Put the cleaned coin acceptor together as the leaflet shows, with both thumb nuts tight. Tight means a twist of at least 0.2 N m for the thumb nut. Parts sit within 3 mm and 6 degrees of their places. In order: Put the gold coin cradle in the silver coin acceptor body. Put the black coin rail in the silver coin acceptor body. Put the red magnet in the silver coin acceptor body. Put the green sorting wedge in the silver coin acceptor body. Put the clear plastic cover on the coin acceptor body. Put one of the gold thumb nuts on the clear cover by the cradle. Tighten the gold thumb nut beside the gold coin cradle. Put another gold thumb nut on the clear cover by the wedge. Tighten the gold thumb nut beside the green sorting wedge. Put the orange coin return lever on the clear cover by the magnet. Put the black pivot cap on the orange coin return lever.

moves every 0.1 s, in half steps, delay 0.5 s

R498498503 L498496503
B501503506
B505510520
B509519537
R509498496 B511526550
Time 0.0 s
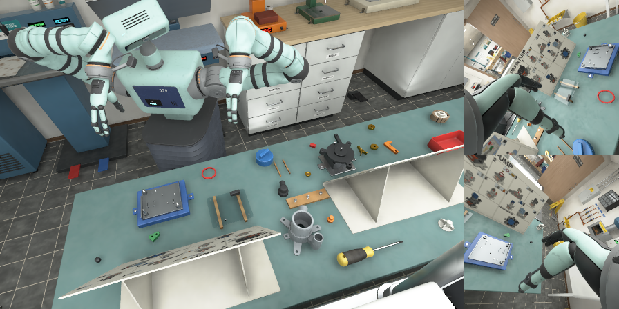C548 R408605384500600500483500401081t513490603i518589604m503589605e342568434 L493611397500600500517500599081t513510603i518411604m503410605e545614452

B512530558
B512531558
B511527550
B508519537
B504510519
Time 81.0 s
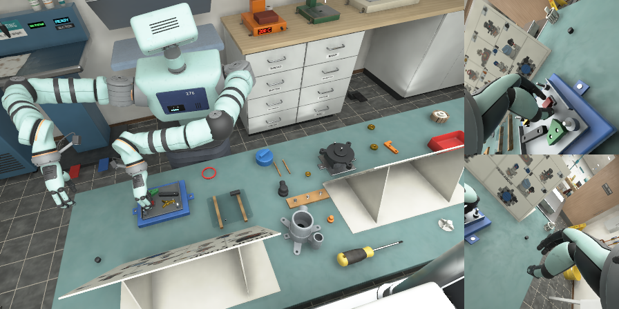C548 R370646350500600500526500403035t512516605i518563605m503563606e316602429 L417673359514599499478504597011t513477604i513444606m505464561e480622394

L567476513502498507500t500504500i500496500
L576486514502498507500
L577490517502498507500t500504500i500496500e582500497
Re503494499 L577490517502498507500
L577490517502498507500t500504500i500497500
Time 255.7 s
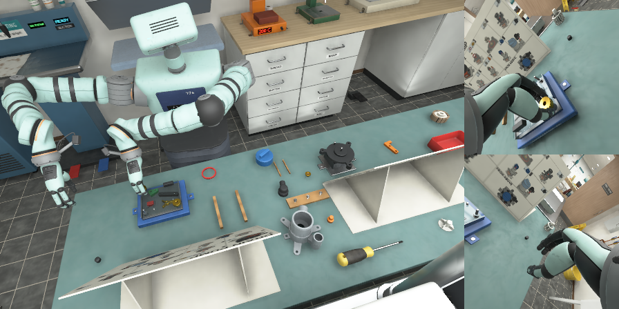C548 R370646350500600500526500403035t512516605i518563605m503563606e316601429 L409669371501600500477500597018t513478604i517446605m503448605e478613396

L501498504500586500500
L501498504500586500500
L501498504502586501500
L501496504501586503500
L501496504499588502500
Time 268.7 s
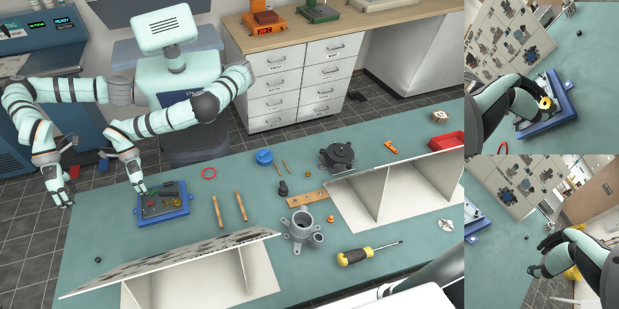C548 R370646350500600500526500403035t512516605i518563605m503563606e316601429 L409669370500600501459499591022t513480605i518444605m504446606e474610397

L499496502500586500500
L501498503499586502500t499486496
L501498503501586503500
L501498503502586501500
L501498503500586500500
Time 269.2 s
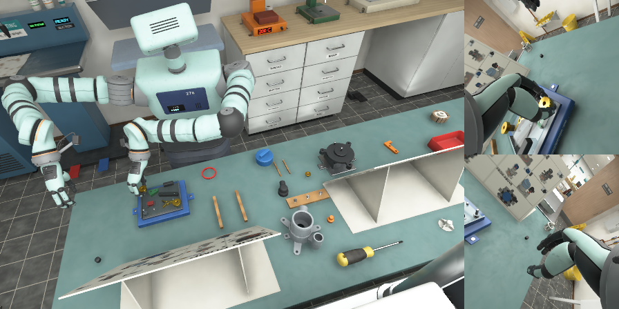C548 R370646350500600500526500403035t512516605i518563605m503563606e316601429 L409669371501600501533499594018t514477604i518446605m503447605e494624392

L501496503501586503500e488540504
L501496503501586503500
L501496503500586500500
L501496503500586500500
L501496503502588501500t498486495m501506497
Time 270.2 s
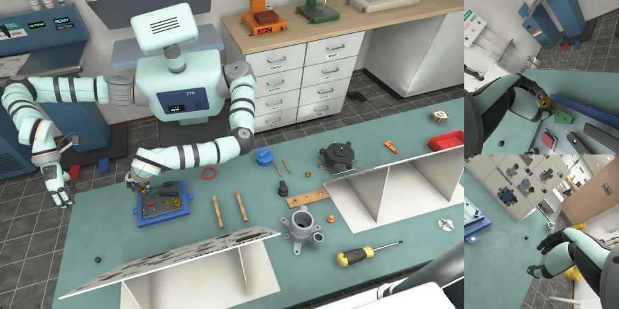C548 R370646350500600500526500403035t512516605i518563605m503563606e316601429 L409669371500600500591500459017t514477604i518447605m503447605e490639393

hold
L501496504498500499500
hold
hold
Lt498489497i500505498m501504498
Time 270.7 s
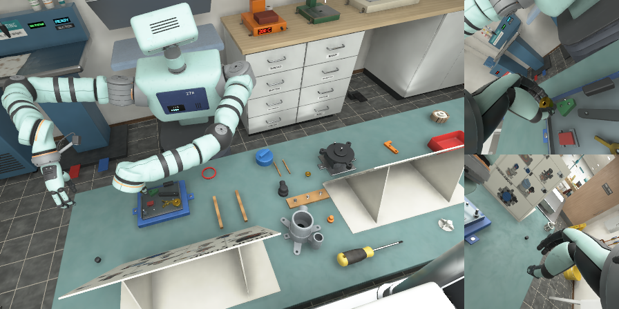C548 R370646350500600500526500403035t512516605i518563605m503563606e316601429 L409669371500600501560501420018t514477604i518447605m503448605e477635395

Lt499496499i500502499m500502499
Lt500501500i500499500m500499500
Lt500501500i500499500m500499500
Lt500501500i500498500m500498500
Lt500502500i500497500m500497500
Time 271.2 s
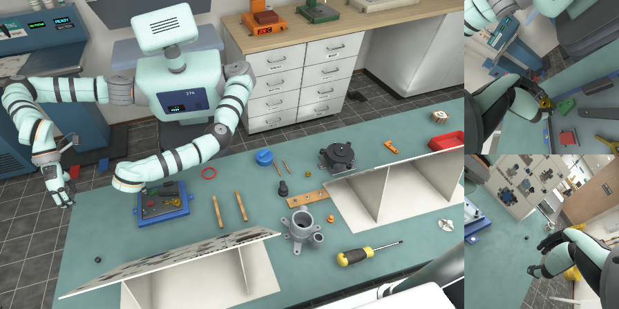C548 R370646350500600500526500403035t512516605i518563605m503563606e316601429 L409669371499600500560500420018t514478604i518447605m503447605e477635395

Lt499505500i500494500m500493500
L503496503t499506500i500493501m500492500
Lt499504500
Lt499501500
L503498503500496500500
L501498503500474500500
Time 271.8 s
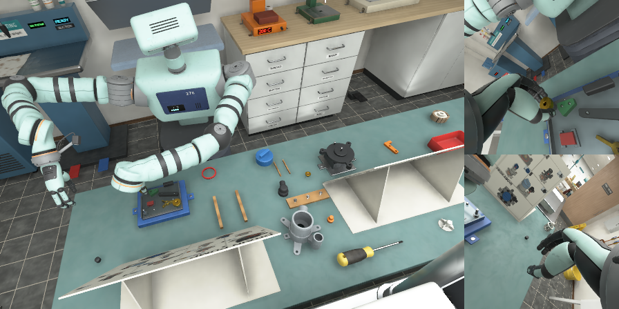C548 R370646350500600500526500403035t512516605i518563605m503563606e316601429 L409669371500600500560500420026t514482604i518443605m503443605e477635395

L501496503500450500500
L504496501500428500500
L502498501500412500500
L502498501499404502500
L501496503499404502500
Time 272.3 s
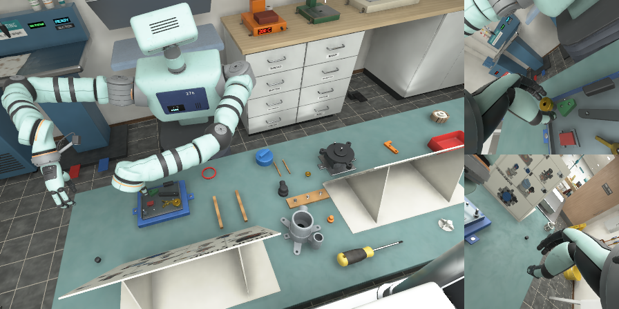C548 R370646350500600500526500403035t512516605i518563605m503563606e316601429 L409669371500600500571500429035t513485604i518438606m503437605e480636395

L501496503499404502500
L501496503499404502500e525470496
L501496503501404503500
L502496501501404503500
L502496501500402500500
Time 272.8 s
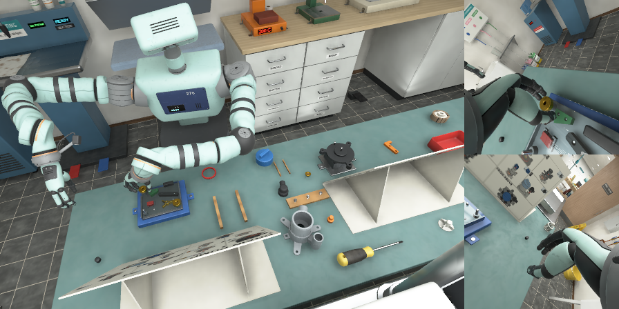C548 R370646350500600500526500403035t512516605i518563605m503563606e316601429 L409669371501600500600499498035t513485604i518438606m503437605e499638393

L501496503500402500500
L502496501498402499500
L504496501498402499500
L503496503500404500500
L503496503501406498500
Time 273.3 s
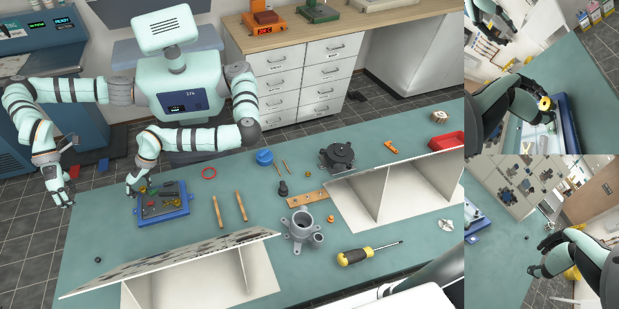C548 R370646350500600500526500403035t512516605i518563605m503563606e316602429 L409669371500600501562499578035t513485604i518438606m503437605e498626392

L503496503499418497500
L503494503499438497500e441484524
L502494505501466498500
hold
L503496503500498500500
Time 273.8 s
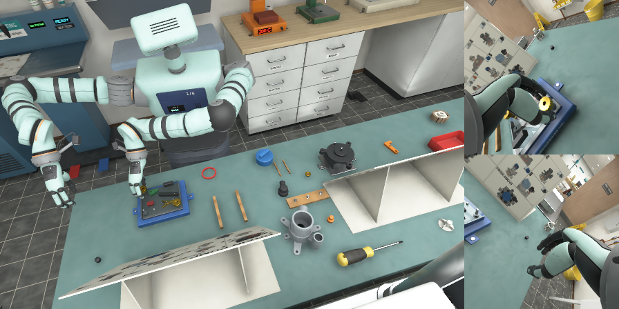C548 R370646350500600500526500403035t512516605i518563605m503563606e316602429 L409669370499600501476499597035t513485604i518438606m503437605e478611396

Lt500497500i499504500m500502500
Lt500495500i499506500m500505500
Lt500495500i500506500
Lt500496500i500506500m500505500
L502498501t500496500i500506500m500505500
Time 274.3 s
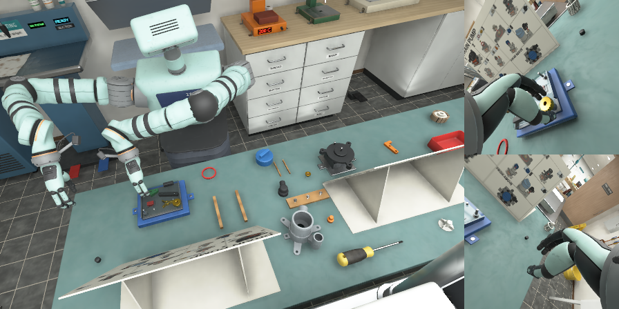C548 R370646350500600500526500403035t512516605i518563605m503563606e316602429 L409669371500600500448500586035t513485604i518438606m503437605e470608399

Lt500499500i500506499m500505500
L501496503500504500500t500501500i500501499m500505500
L501496503500522500500m500505500
L501498503500544500500m500505500
L501498503500564500500t500495499i500504499m500501499
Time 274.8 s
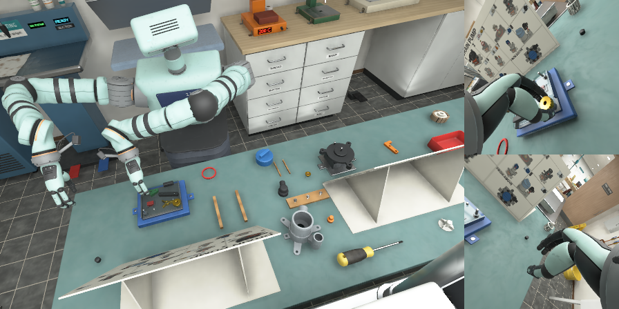C548 R370646350500600500526500403035t512516605i518563605m503563606e316602429 L409669371500600500448500586023t513480604i518445606m503444605e470608399

L501498503500578500500t501489498i500508498m500502498
L499498504501584503500t501484496i499511497m500503498e579570475
L499498504501586503500t501485496i499512497m500504498
L501498504500586500500t502485496m501505498
L501498503500586500500i500512496
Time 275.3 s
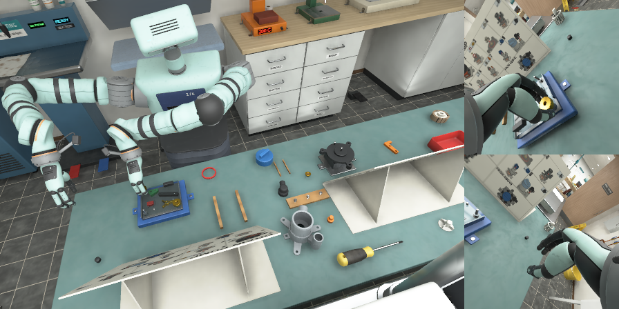C548 R370646350500600500526500403035t512516605i518563605m503563606e316602429 L409669371501600500477500597020t513480604i518446605m503449606e478612396

L499498502500586500500
L501498504500586500500
L501498504502588501500
L501498504502588501500
L502498505499586502500
